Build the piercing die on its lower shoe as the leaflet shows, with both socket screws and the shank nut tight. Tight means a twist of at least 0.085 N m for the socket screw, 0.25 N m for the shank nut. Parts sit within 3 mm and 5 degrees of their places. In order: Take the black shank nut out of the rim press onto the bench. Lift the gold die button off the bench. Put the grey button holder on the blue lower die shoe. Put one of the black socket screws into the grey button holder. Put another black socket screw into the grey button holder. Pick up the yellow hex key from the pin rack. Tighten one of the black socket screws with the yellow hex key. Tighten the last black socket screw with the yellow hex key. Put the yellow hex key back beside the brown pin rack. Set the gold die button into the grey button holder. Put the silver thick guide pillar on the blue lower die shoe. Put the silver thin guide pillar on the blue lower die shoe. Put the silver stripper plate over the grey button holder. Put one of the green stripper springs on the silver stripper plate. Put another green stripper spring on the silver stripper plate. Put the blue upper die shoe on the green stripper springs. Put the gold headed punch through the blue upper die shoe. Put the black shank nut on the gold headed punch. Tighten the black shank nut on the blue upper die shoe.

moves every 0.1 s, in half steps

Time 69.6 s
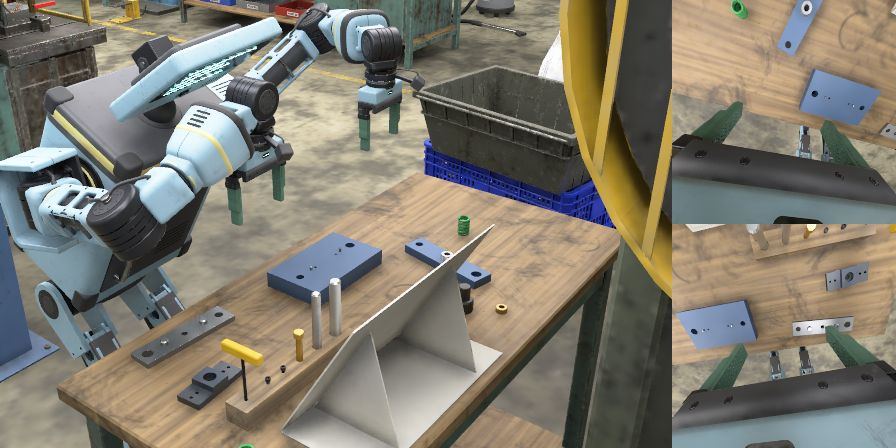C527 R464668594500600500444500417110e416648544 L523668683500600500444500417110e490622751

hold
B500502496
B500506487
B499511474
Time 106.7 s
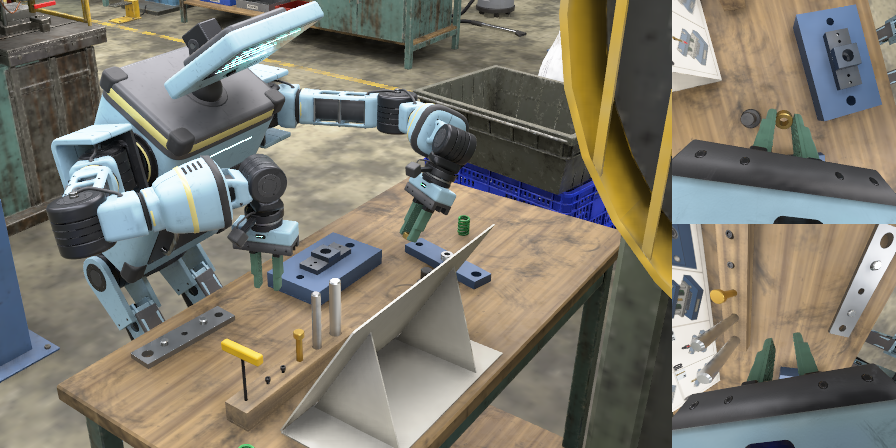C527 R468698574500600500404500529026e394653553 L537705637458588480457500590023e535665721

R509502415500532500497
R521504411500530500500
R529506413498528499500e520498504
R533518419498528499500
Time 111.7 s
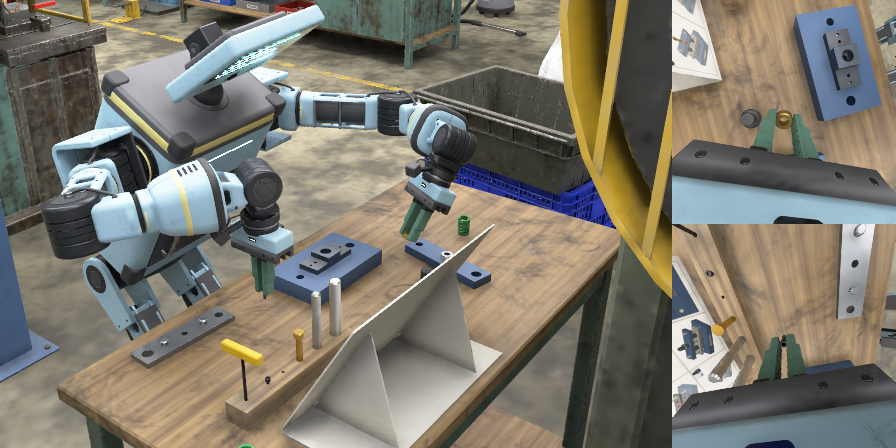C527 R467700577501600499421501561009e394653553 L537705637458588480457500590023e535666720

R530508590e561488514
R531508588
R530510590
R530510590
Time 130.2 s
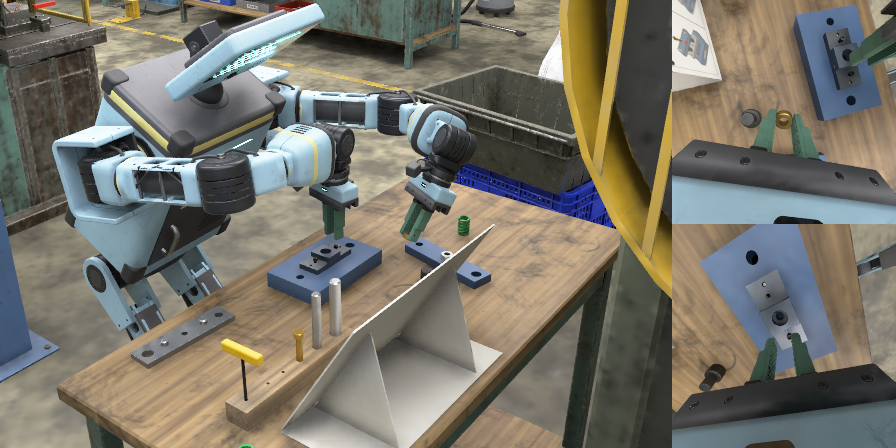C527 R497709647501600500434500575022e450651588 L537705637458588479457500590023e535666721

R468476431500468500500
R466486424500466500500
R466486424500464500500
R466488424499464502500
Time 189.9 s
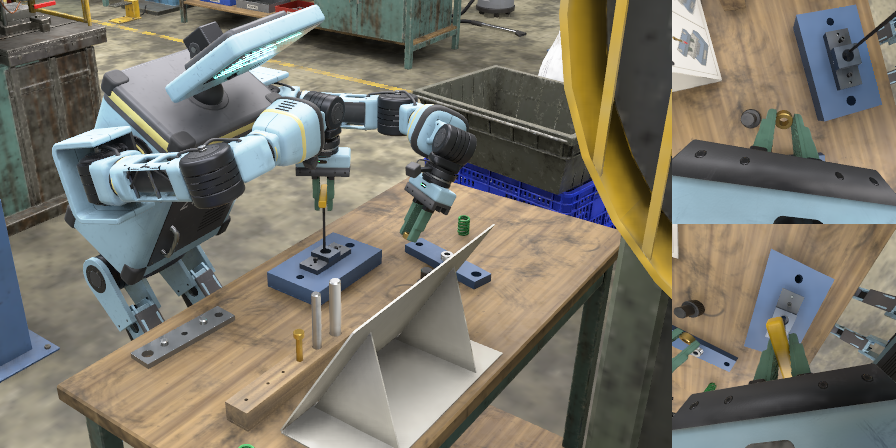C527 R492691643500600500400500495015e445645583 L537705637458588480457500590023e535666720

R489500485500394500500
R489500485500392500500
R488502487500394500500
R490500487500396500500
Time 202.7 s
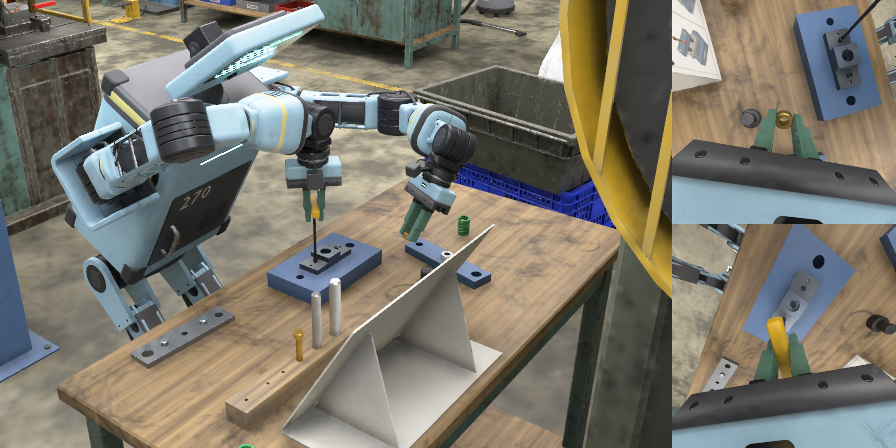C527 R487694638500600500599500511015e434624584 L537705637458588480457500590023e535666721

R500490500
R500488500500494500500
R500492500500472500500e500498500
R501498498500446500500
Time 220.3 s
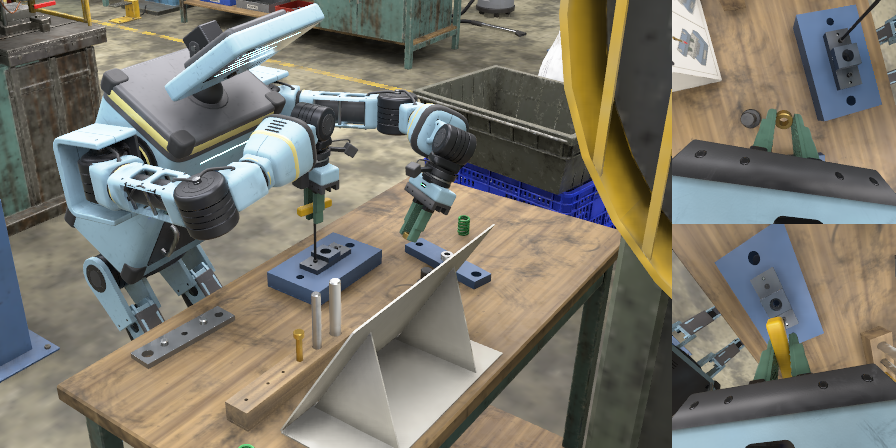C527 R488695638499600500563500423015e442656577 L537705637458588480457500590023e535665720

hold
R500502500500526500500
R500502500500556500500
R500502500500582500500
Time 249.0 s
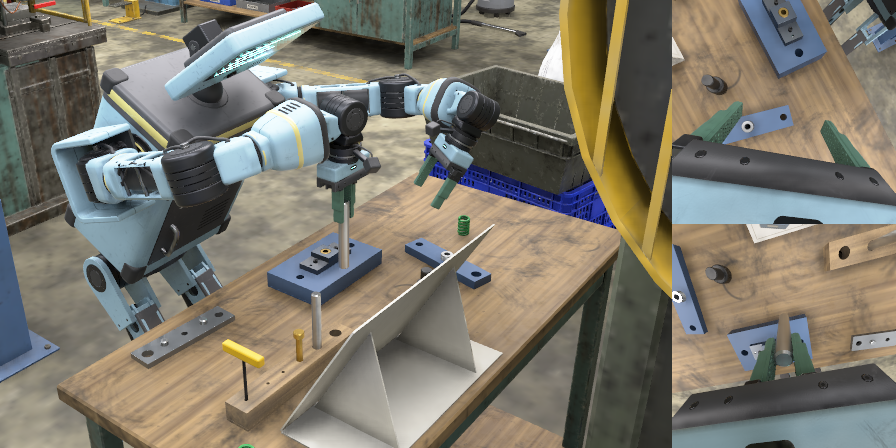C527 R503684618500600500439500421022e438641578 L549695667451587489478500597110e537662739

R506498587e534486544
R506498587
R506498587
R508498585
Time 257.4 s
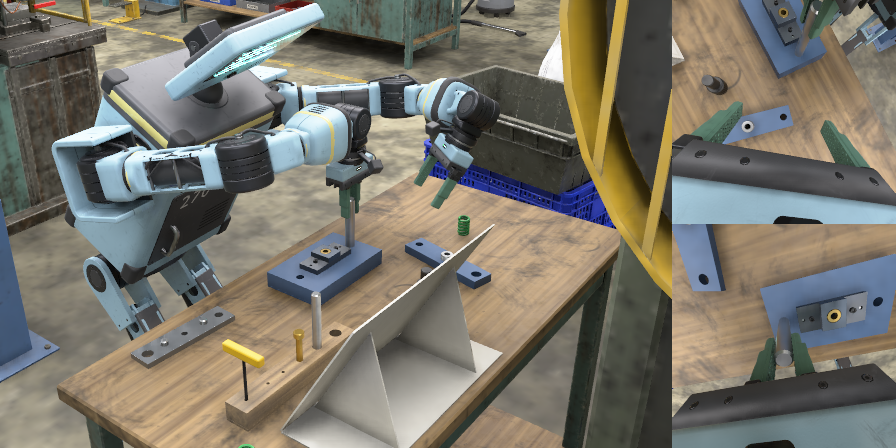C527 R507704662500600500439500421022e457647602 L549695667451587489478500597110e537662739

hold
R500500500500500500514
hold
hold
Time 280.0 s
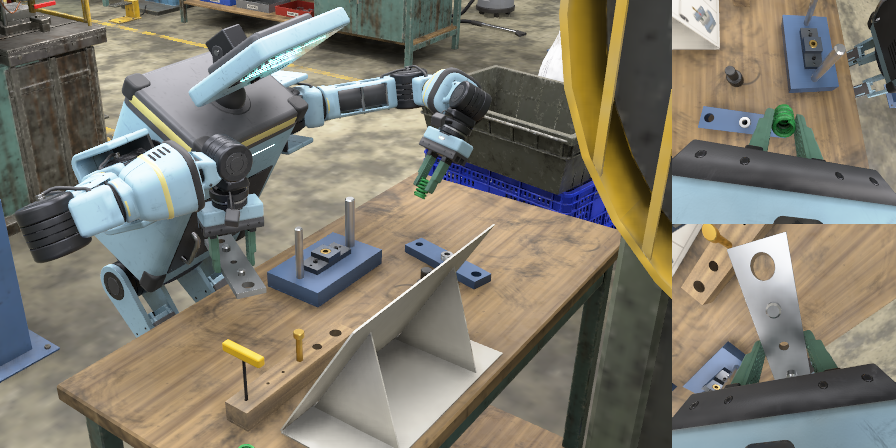C527 R453690582500600500410500457054e386649544 L547691667453581465442500581029e545662757

R535480514500466500500e540480501
R535478514500466500500
R533478515500466500500
R531480519501466498500
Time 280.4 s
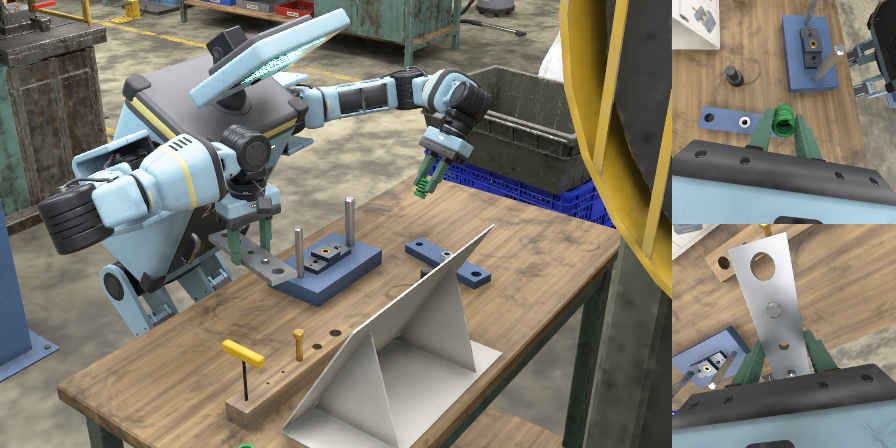C527 R460687585499600500422499437054e396646544 L547691667453581465442501581029e546662757

R530484521501466498500
R528484522500466500500
R529484525500466500500e540484508
R529486529500466500500
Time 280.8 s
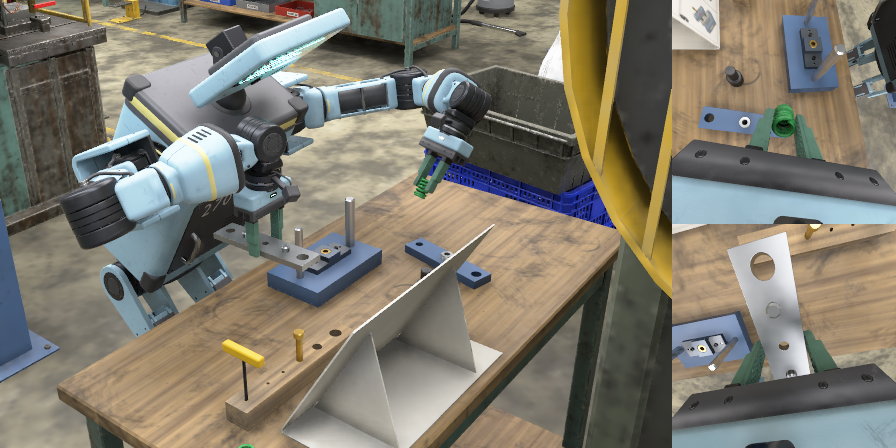C527 R467685590500600500445500417054e405644545 L547691667453581465442501581029e546662757

R528486533500466500500
R526490537500466500500
R525490540500466500500e544486514
R522492541500466500500
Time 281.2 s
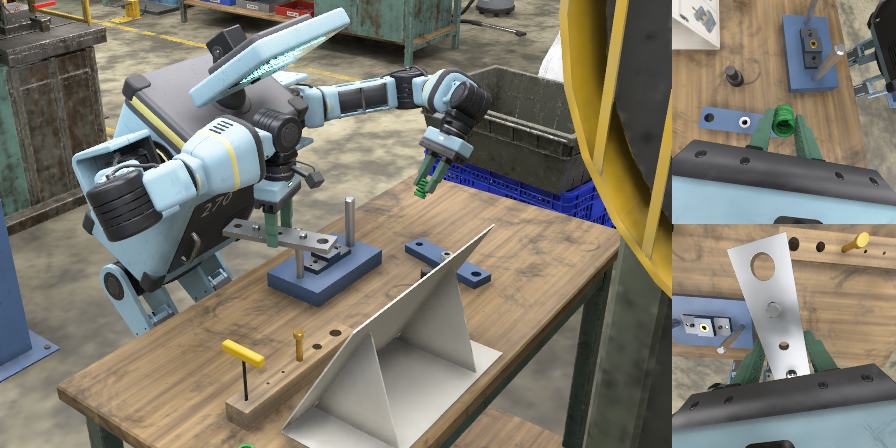C527 R473684599499600500469500405054e415642548 L547691667453581465442500581029e546662757

R519494544500466500500
R518496546500466500500
R520494545501466498500
R520494545500466500500e544492520
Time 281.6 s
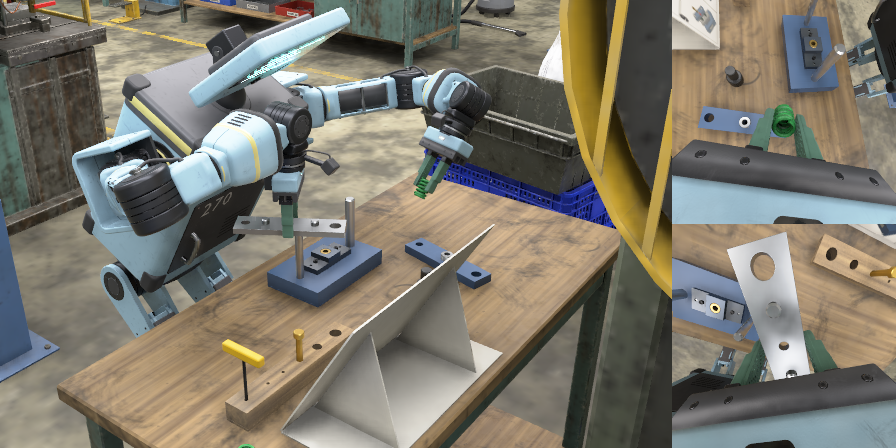C527 R477684607499600500492500400054e425641551 L547691667452581465442500581029e546662757

R520494547500466500500
R520494547500466500500
R520496545500466500500e542494524
R519496544500466500500
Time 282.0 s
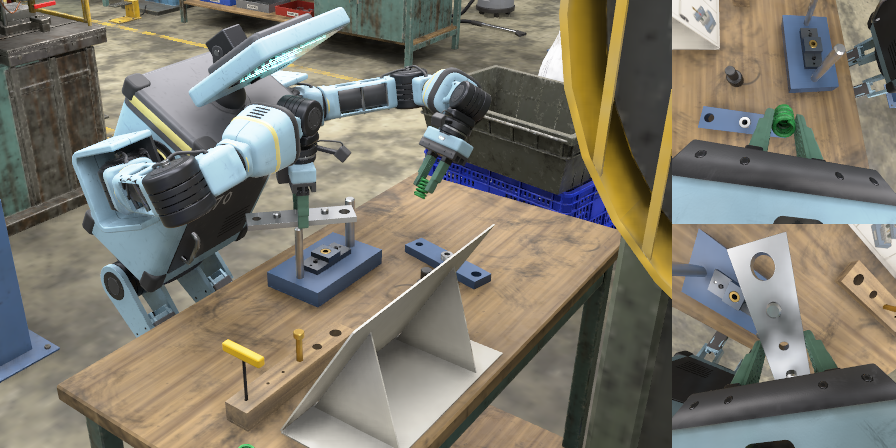C527 R482685619499600500522500402054e435640557 L547691667453581465442501581029e545662757

R516494545500466500500
R518494546500466500500
R520494547501466498500e539496531
R520496547500466500500
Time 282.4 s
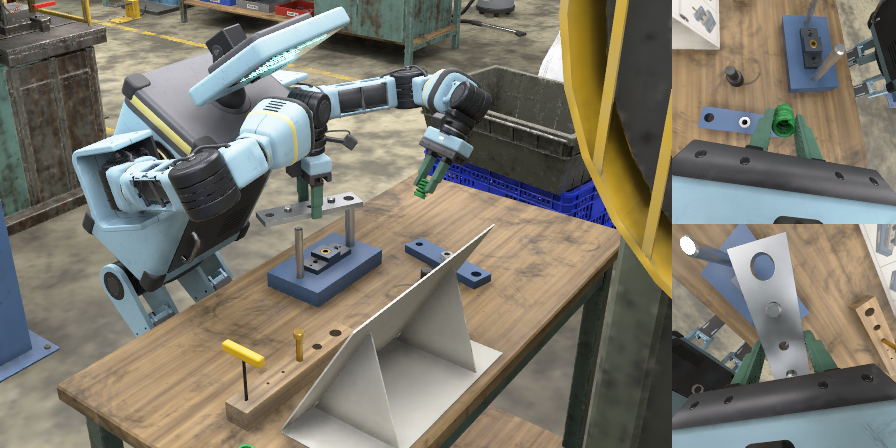C527 R486685628499600500544500410054e445640563 L547691667452581465442500581029e545662757

R520494547500466500500
R518494546500466500500
R519496544500466500500e534500533
R518498542500466500500
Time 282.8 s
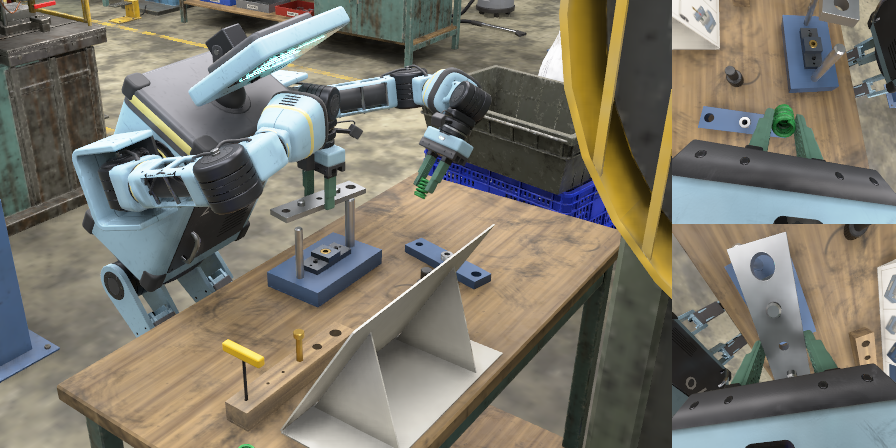C527 R491685639499600499569500428054e454641571 L547691667453581465442501581029e545662757

R517502537500468500500
R512512529501478498500
R508522518501488498500
R503524508500496500500e507510505
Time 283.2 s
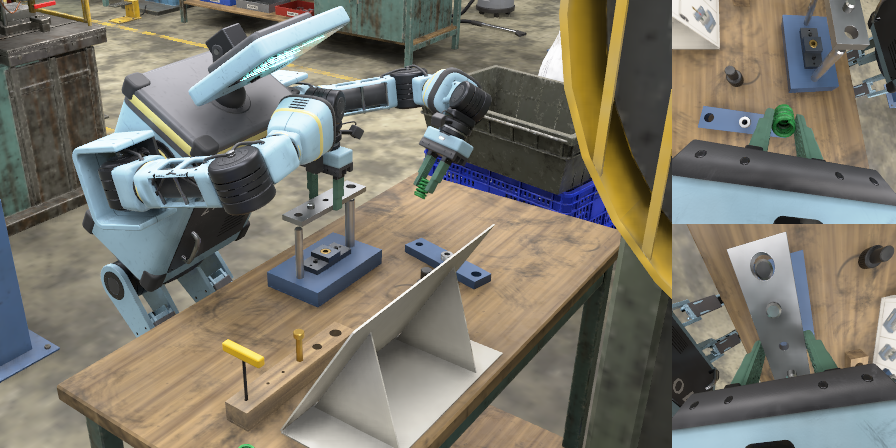C527 R493690644500600500579500439054e459644576 L547691667453581465442501581029e545662757

R498518504
R497506501
hold
hold
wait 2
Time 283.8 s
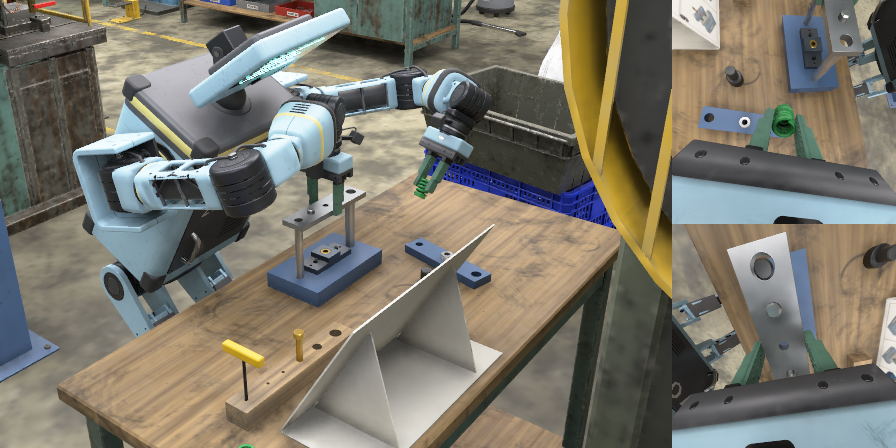C527 R493692645499600500579500438054e459645576 L547691667452581465442501581029e546662757

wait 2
R500494500500498500500
R497494501
R497496501
hold
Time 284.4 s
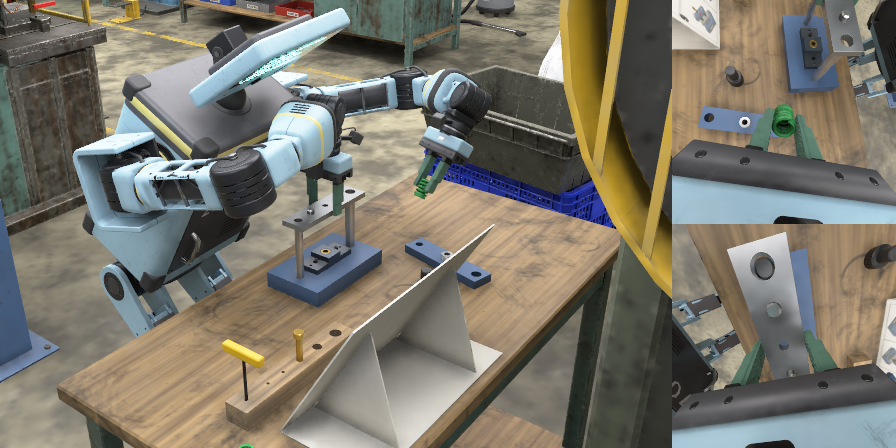C527 R493693645499600500579500439054e459645576 L547691667452581465442501581029e546662757

R499496502
R499498502
R500500500
R498498499
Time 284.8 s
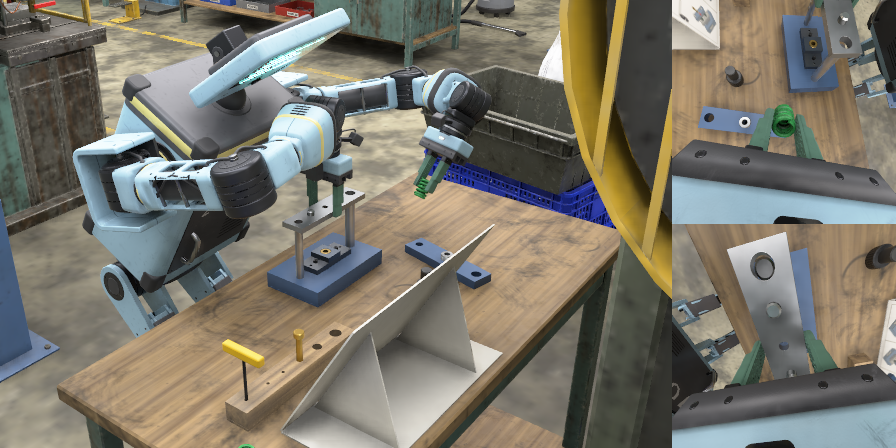C527 R493694645499600500579500439054e459646576 L547691667452581465442501581029e546662757

R498498499
R500500500
R500500500
R500498500
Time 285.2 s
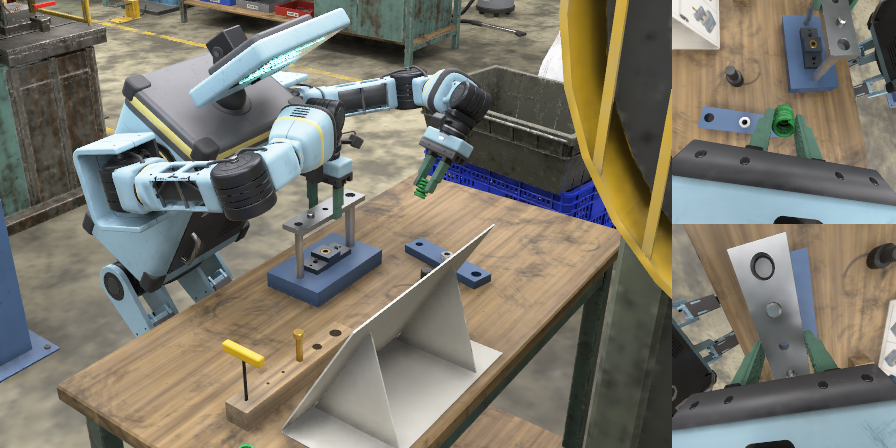C527 R493695645500600500579500439054e460646575 L547691667453581465442501581029e546662757

hold
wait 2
R498496499
R498498499
R500500500
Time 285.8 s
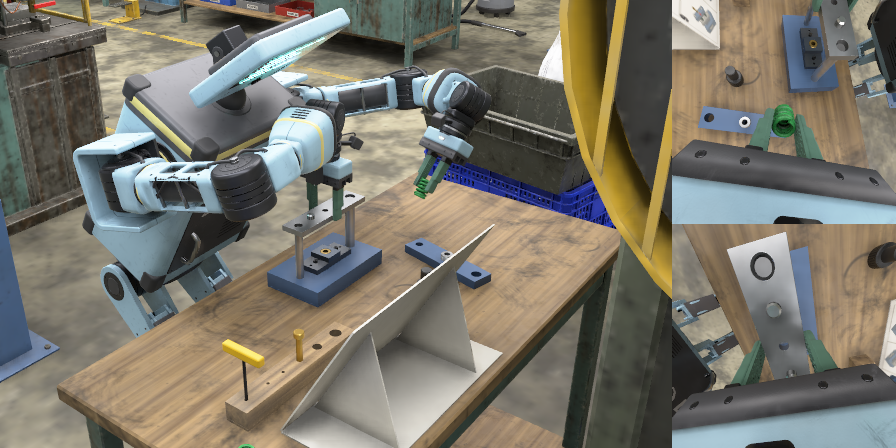C527 R493695645499600500579500439054e460647575 L547691667452581465442501581029e546662757

R500502500
R500504500
R500506500
R500506500
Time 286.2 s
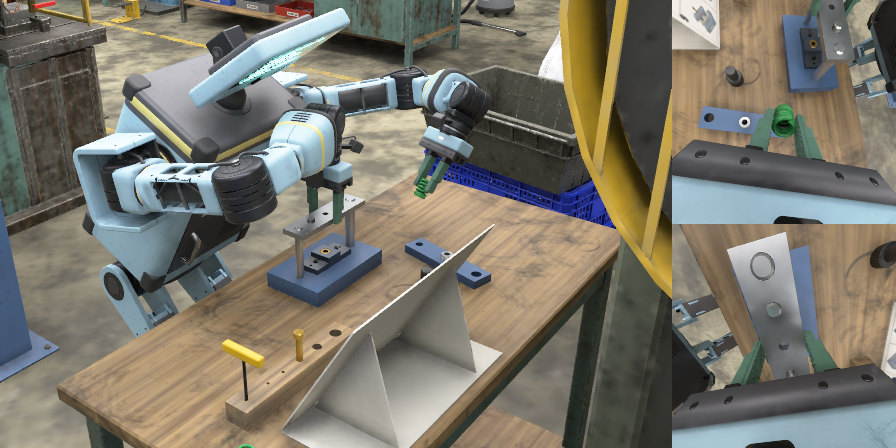C527 R493698645499600500579500439054e460648575 L547691667453581465442501581029e546662757

R499506502
R497506501
R498506499
R500506500e499500497
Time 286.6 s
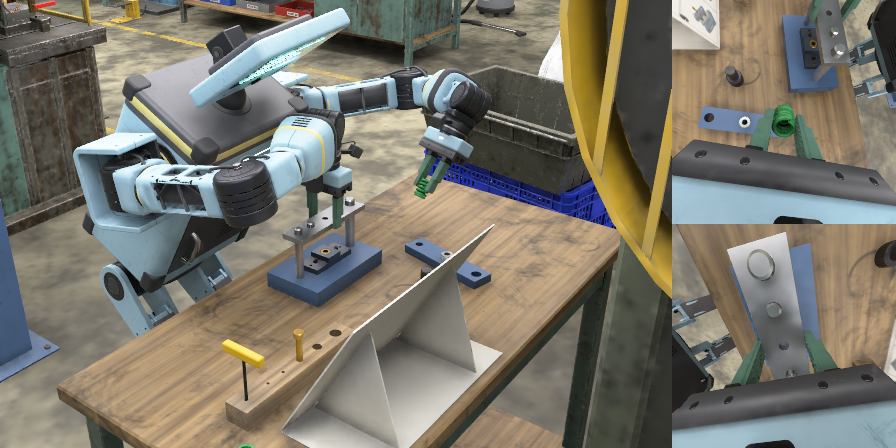C527 R493701645499600500579500439054e460650575 L547691667452581465442501581029e546662757

R500506500
R500502500
R498500499
R498496499
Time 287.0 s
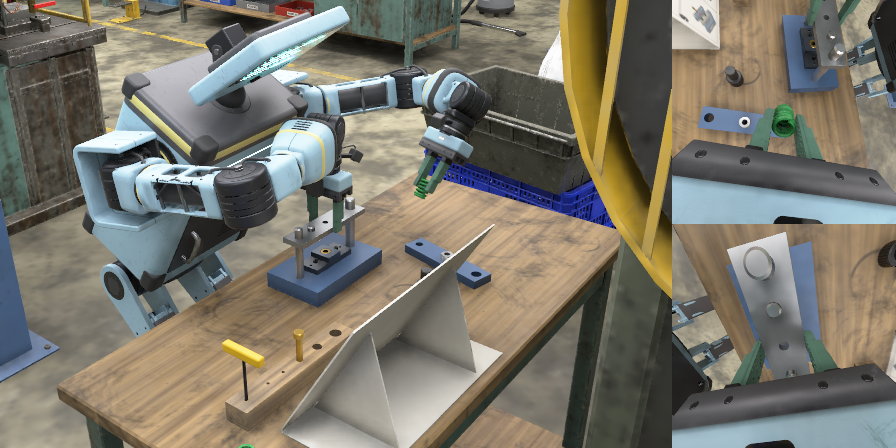C527 R493703645499600500579500439054e460650575 L547691667452581465442500581029e545662757

hold
R500494500
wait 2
R500496500
R500500500
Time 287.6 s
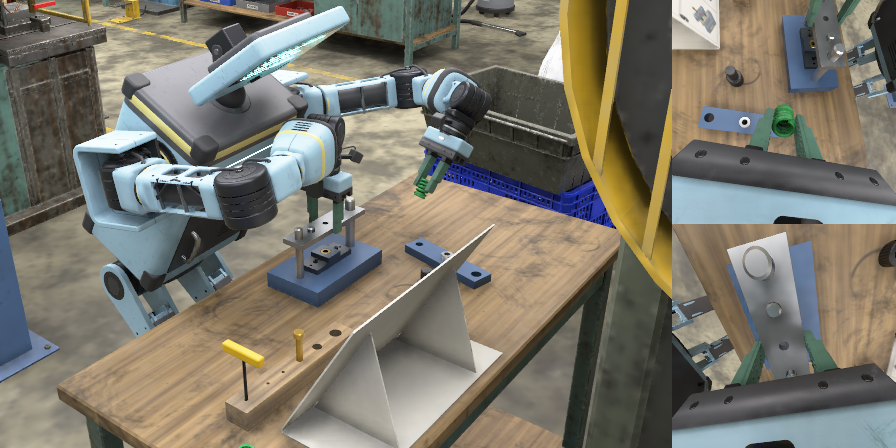C527 R493703645499600500579500439054e460651575 L547691667453581465442501581029e545662757

R500504500
R497506501
R498508499
R500510500
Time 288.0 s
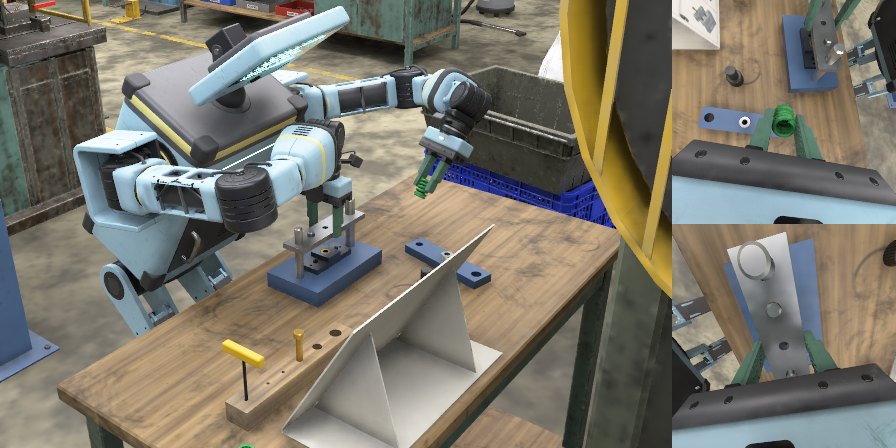C527 R493706645500600500579500439054e460652575 L547691667453581465442501581029e545662757

R500512500
R498514499
R498514499
R498514499
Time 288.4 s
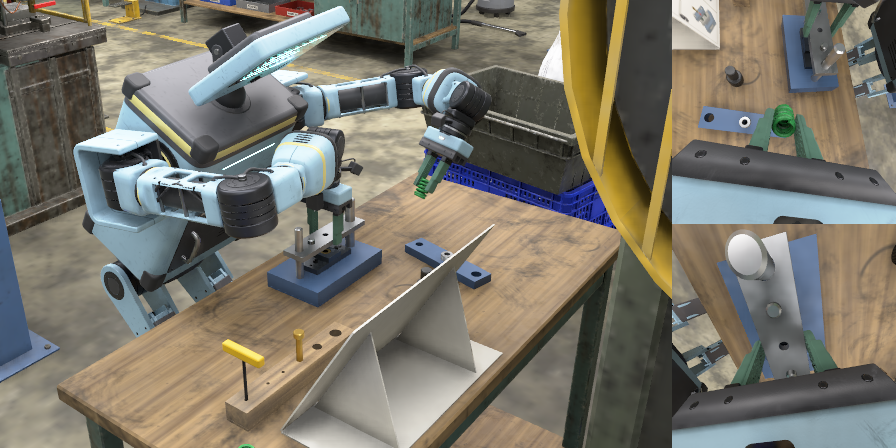C527 R493711645500600500579500439054e461655574 L547691667452581465442501581029e545662757

R498512499
R498512499e500500500
R498510499
R498508499
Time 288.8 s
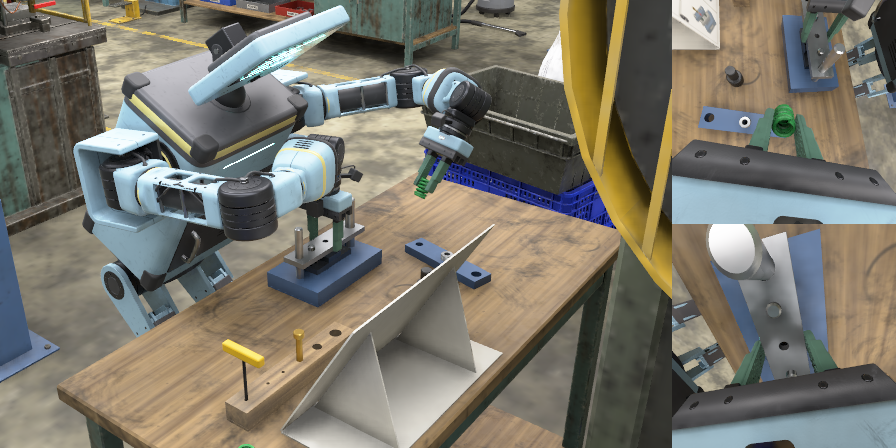C527 R493714645500600500579500439054e461656574 L547691667452581465442501581029e545662757

R498506499
R498502499
R498500499
R500500500
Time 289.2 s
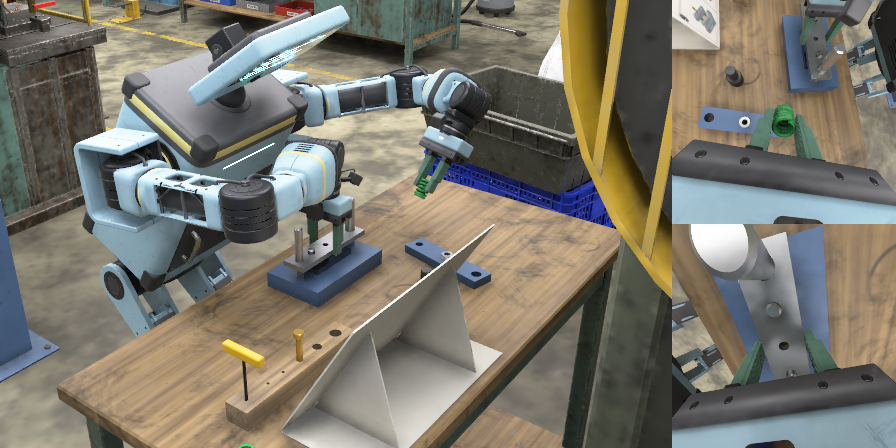C527 R493716645500600500579500439054e461658574 L547691667452581465442501581029e545662757

R500500500
R500498500
R498496499
R500496500
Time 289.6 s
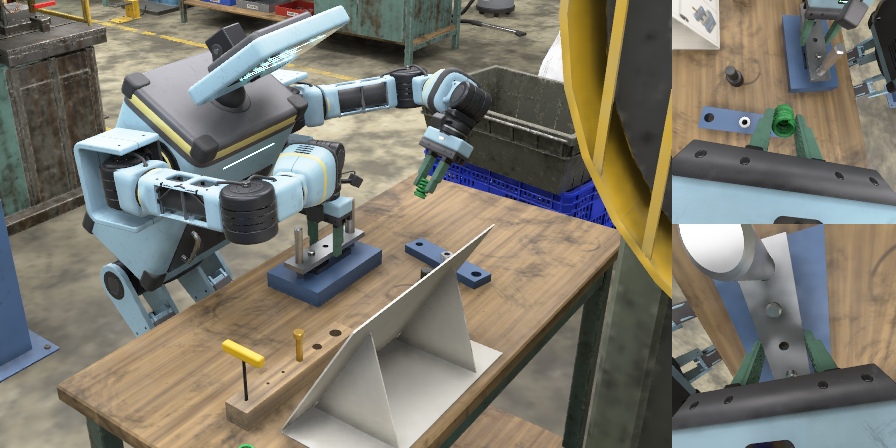C527 R493717645500600500579500439054e461658574 L547691667452581465442501581029e545662757

hold
hold
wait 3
R500500500500500500514
R501500498500500500518
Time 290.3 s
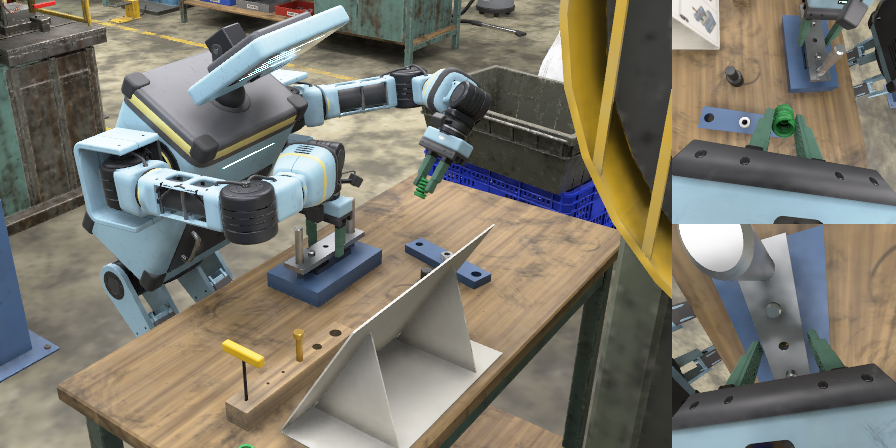C527 R493717645500600500579500439064e461658574 L547691667453581465442501581029e545662757

hold
hold
hold
R500484500
R500462500
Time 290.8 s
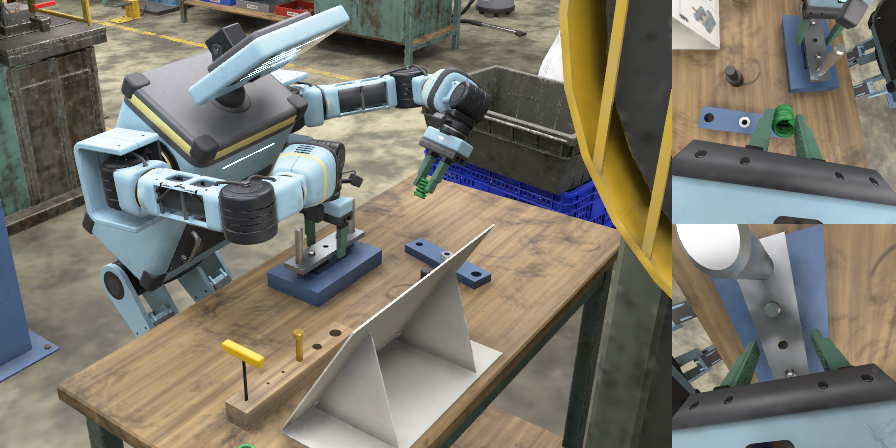C527 R493716645500600500579500439072e461658574 L547691667452581465442501581029e545662757

R500438500
R500418500
R499408502e491448505
R498412499
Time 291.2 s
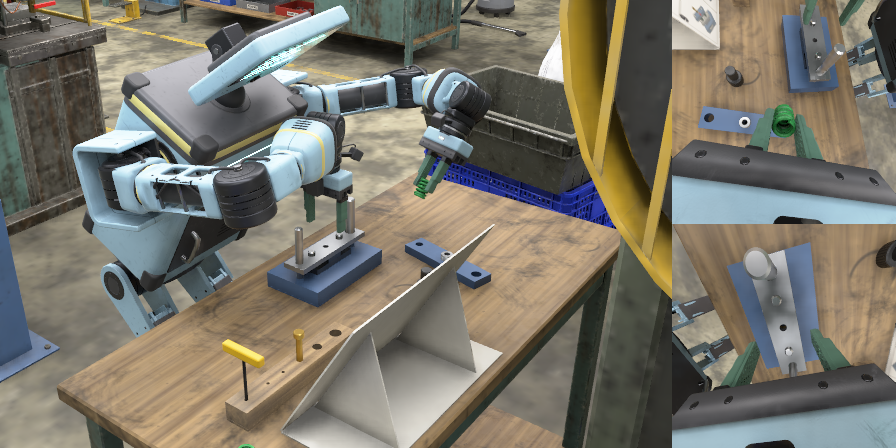C527 R493702645500600500579500439072e460649575 L547691667452581465442501581029e545662757

R496422488500508500500
R493438475500516500503
R487462458499524502500
R484482444500532500494e458484461
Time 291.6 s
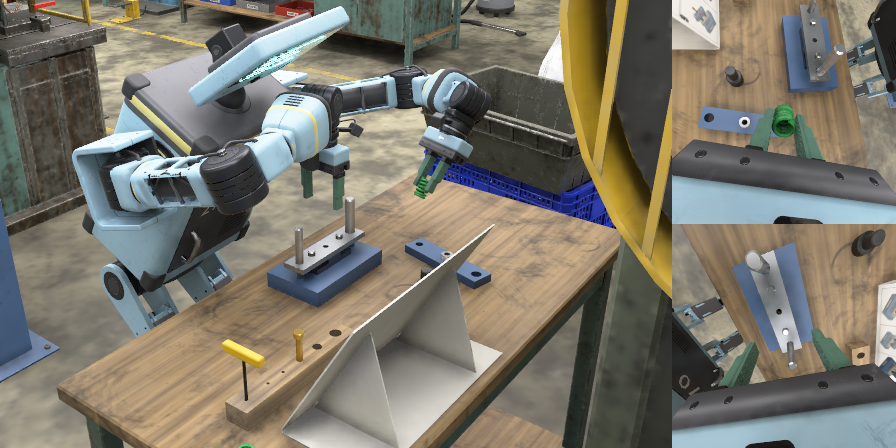C527 R491686639500600500572500431075e455642572 L547691667453581465442501581029e545662757

R482490439500536500500
R482492439500538500500
R481492440500538500500
R481492440499536502500
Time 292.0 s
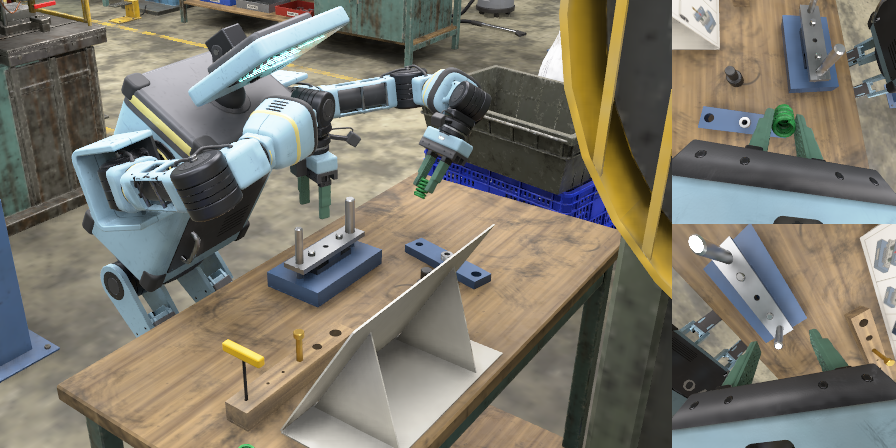C527 R487684626500600500550500413069e444641563 L547691667453581465442501581029e545662757

R479492440499536502500
R482494439500536500497e446496467
R482496439500536500507
R483496437500536500500
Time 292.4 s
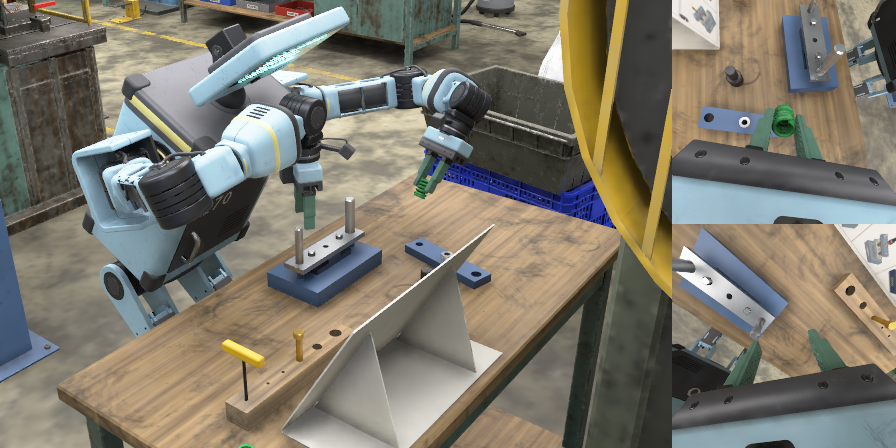C527 R483682612500600500524501403066e433641555 L547691667452581465442501581029e545662757

R483496435498536499500
R482496432497538501500
R483496430499538502500e444502477
R483498430500536500497
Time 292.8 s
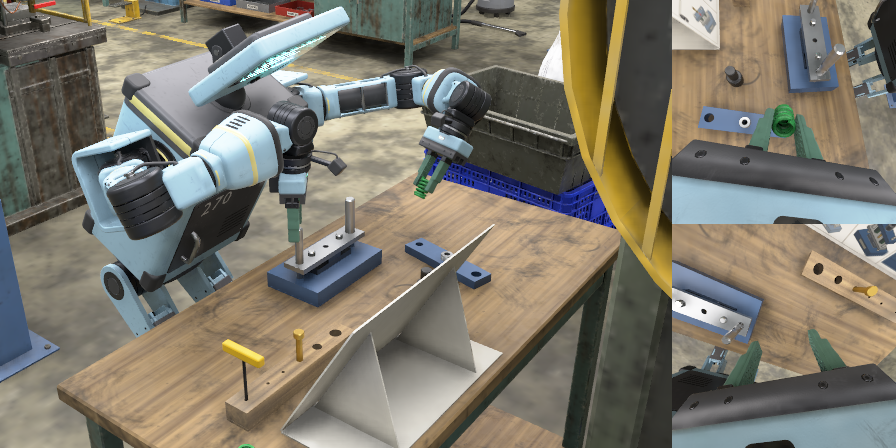C527 R479681597499600500495500400066e421642550 L547691667453581465442501581029e545662757

R483498430500536500500
R483500430500536500500
R482498432498536499500
R482498432498536499500
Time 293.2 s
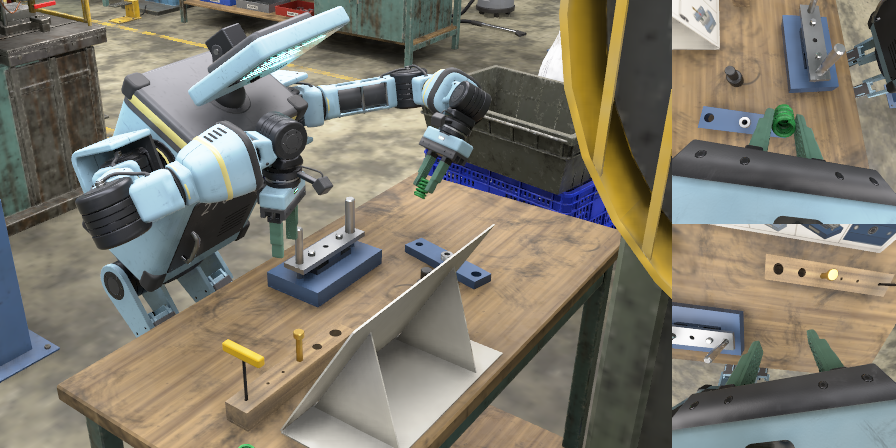C527 R476681582500600500468500405063e410645546 L547691667453581465442501581029e545662757

R482500432500536500500e455506493
R482502432500536500497
R482500432500536500500
R482500432499536502500
